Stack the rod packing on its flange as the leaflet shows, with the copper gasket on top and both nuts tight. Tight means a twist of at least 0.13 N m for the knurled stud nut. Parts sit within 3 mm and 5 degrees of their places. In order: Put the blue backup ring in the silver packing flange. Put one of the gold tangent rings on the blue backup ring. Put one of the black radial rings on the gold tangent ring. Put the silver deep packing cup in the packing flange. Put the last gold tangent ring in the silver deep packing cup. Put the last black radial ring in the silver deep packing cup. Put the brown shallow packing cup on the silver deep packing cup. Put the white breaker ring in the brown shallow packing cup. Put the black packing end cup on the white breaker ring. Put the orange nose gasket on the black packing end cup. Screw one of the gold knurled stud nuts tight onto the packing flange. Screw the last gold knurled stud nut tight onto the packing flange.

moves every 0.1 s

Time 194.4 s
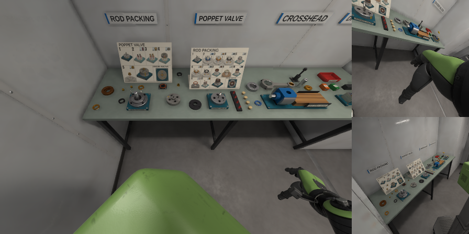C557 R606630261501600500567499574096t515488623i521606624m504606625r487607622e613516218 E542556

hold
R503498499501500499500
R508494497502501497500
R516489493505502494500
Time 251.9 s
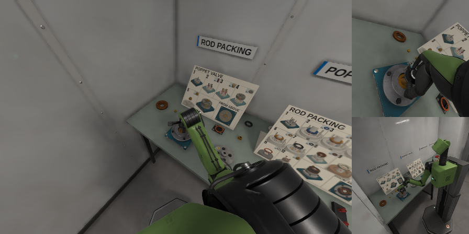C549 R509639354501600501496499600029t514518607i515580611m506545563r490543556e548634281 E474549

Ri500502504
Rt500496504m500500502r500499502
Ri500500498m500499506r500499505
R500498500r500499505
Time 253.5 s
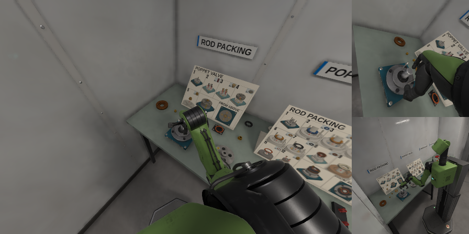C549 R509626344501600504492497600036t515512612i515581612m506543574r490540566e546633283 E474549

R500500500i500502501m500500501
Rt500492505i500511503m500503510r500500504
Rt501477508i501527502m498520531r499504522
Rt501463501i505539496m497558539r497538546
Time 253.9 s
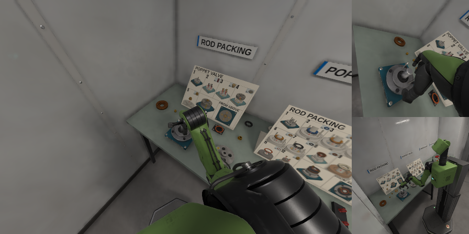C549 R509626344501600503492497600066t516496619i516602616m505554597r489541581e546633283 E474549

Rt500462490i506535491m498579522r496575538
Rt498476488m500561503r499578515
Rt499488492
Rm501511495
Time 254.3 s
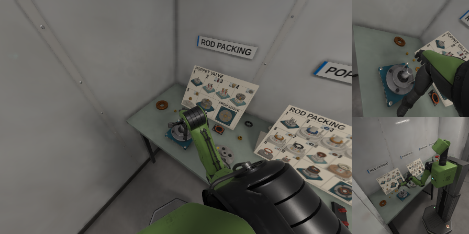C549 R509626344501600503492497600096t515465608i521629607m504625611r487623609e546633283 E474549

Rt501498497r500510494
Rr500507496 B500500499
B501500493
B503500485
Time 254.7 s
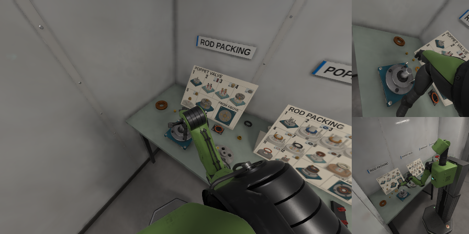C549 R509626344501600503492497600096t515464606i521629607m504630608r487630605e546633283 E474549

B506500475
B508500465
B510500456
R501500500 B511499448
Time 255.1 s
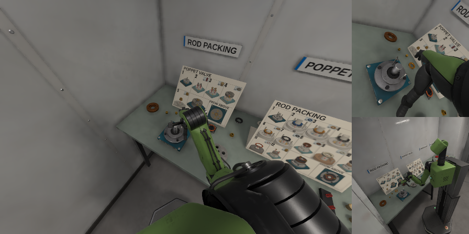C549 R510626344501600503492497600096t515464606i521629607m504630608r487631605e546633283 E474549

B513499441
B514499435
B516499429
B517499424
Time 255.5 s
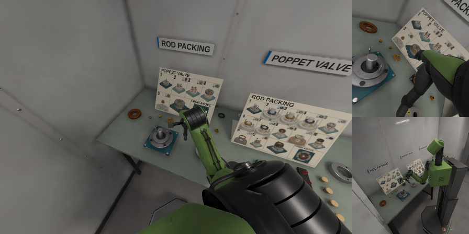C549 R510626344501600504492497600096t515464606i521629607m504630608r487631605e546633283 E474549

B518499419
R501500500 B518498415
B519498413
B519498413
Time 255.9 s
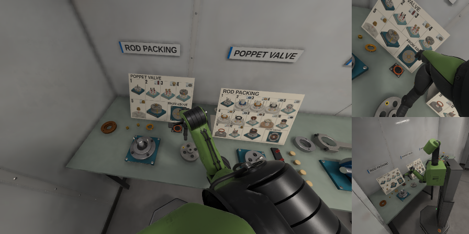C549 R510626344501600504492496600096t515464606i521629607m504630608r487631605e545633283 E474549

B520498413
B519498414
B519498416
B518498419
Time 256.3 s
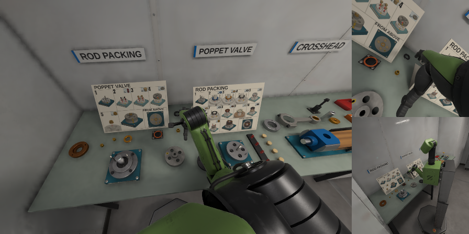C549 R510626344501600504492497600096t515464606i521629607m504630608r487631605e545633283 E474549

B517498423
R500500500 B516499427
B515499434
B513499439
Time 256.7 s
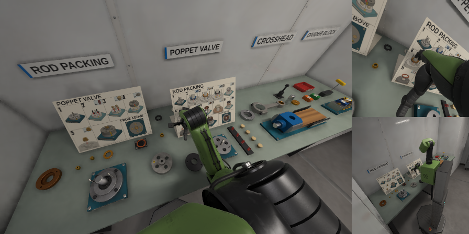C549 R510626344501600504492496600096t515464606i521629607m504630608r487631605e546633283 E474549

R500500500 B511499446
B510499454
B509499463
R499500500 B506499472
